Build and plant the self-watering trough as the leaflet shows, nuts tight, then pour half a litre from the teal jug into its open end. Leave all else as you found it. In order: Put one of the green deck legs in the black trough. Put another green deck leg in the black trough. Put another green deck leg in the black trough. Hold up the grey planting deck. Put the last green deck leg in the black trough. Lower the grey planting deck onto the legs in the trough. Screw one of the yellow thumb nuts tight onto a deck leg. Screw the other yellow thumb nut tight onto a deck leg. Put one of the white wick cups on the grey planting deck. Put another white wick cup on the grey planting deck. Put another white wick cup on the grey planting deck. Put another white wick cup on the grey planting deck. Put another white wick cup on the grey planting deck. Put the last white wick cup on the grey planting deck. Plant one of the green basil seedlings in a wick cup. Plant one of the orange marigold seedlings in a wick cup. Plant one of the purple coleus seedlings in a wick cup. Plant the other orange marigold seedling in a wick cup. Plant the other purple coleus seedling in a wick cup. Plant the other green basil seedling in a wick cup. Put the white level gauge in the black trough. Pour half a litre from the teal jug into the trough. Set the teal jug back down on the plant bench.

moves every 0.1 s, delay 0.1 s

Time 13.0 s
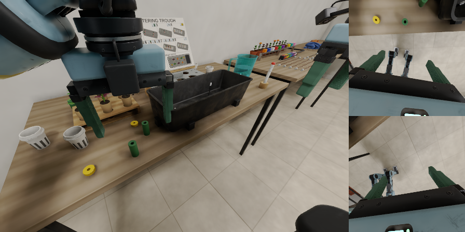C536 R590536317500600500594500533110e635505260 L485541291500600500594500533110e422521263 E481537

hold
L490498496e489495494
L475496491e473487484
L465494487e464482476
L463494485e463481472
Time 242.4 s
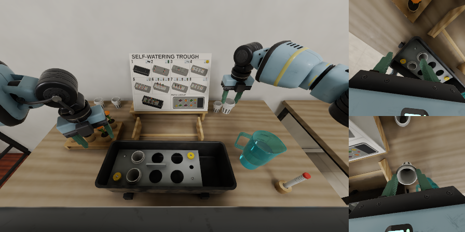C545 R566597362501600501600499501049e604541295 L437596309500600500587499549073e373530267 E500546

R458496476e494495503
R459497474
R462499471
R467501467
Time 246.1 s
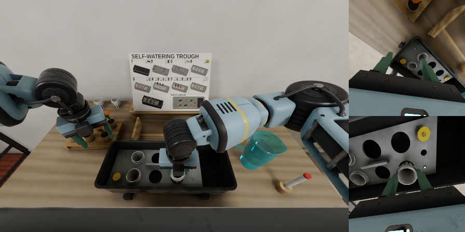C545 R506620291500600500600500501049e581550303 L437596308500600500587500549073e373530267 E500546

R499514500
R499512500
R499510500
R500509500
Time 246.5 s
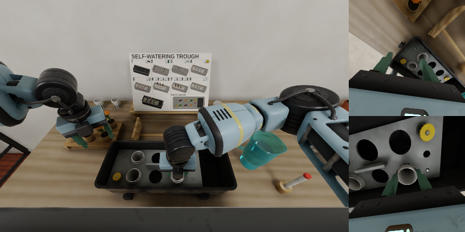C545 R506626291500600500600500501049e580553303 L437596308500600500587500549073e373530267 E500546

R500509499
R500507500
R500505501500500500514
R500503501500500500511
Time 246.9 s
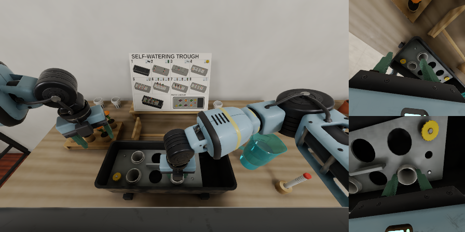C545 R506630291500600500600500501049e579555303 L437596308500600500587500549073e373530267 E500546

R500501500
hold
hold
hold
R501490500
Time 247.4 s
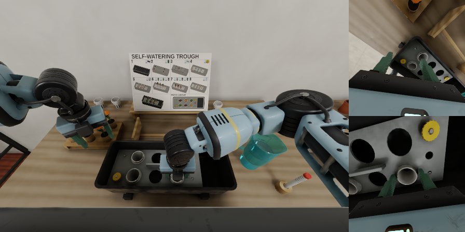C545 R506630291500600500600500501060e579556303 L437596308500600500587500549073e373530267 E500546

R501479500500500500503
R500468500e503479501
R501463500499500500505
R510460505500501500500
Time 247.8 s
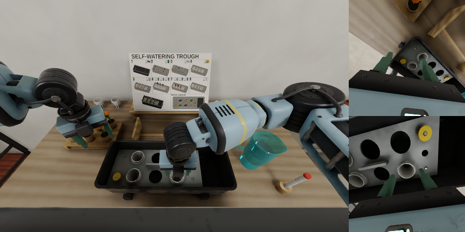C545 R506620291500600500600500501065e580551303 L437596308500600500587500549073e373530267 E500546

R522463510
R532473516500502500500
R538483520499503500500
R540489522499503500500e540491484
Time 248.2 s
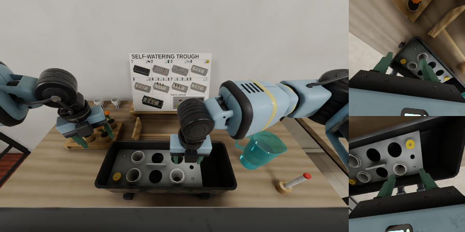C545 R516606296500600500600500499065e590542301 L437596309500600500587499549073e373530267 E500546

R540491522500503499503
R540492522500503499500
R541492522500503500504
R542492523500503500500
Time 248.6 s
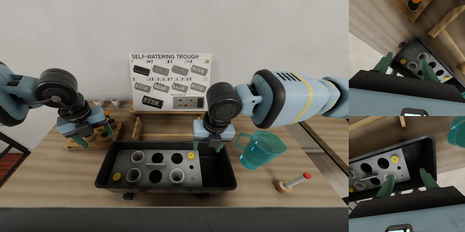C545 R533602306500600499600500494069e607540294 L437596309500600500587499549073e373530267 E500546

R542492524500503499500
R541493522500503499500
R540493521500503500500e523497480
R541493521500503500500
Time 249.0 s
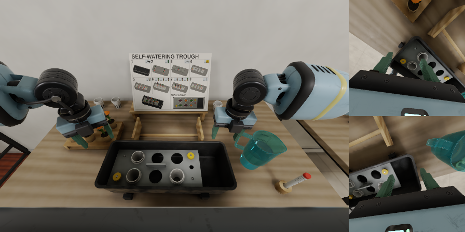C545 R551599315500600499599500490069e620539285 L437596309500600500587499549073e373530267 E500546

R542493522501503500504
R542493523501503499500
R540493523500503499500
R536493520500502500500
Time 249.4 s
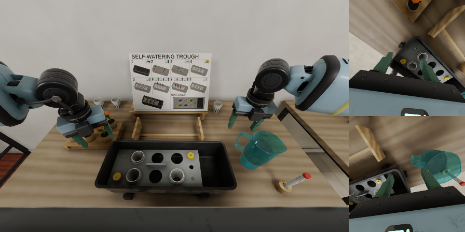C545 R569596325500600500599500485073e628539277 L437596309500600500587499549073e373531267 E500546

R533493517500502500500e507497491
R529494514500502499500
R523495512500502499505
R518497510
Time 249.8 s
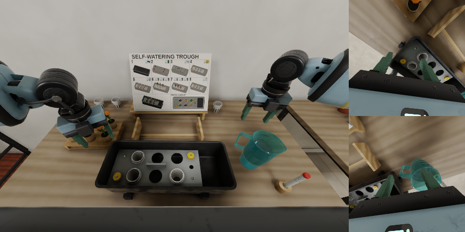C545 R583593333500600499598500483075e631539273 L437596309500600500587499549073e373530267 E500546

R514497508501501500496
R508498504
hold
hold
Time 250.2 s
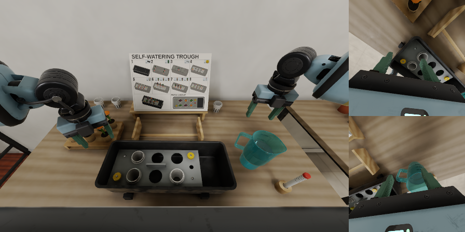C545 R588592335500600500598500481074e632539272 L437596309500600500587500549073e373531267 E500546

hold
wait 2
B501498504
B504494517
B509487535
